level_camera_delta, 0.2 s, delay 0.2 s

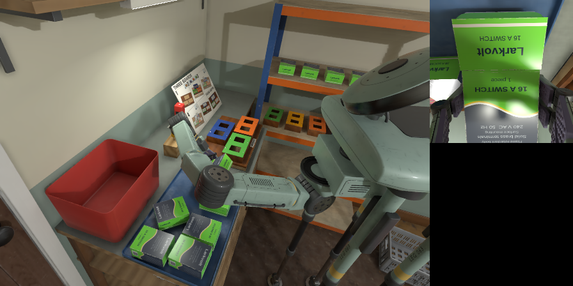R 29 708 747, 56 80 -21, 36 -1 93, 84. Base. Camera 788, 4 60 80, 100 -6 0

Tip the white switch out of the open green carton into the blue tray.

R511452490501500505494 B500500500
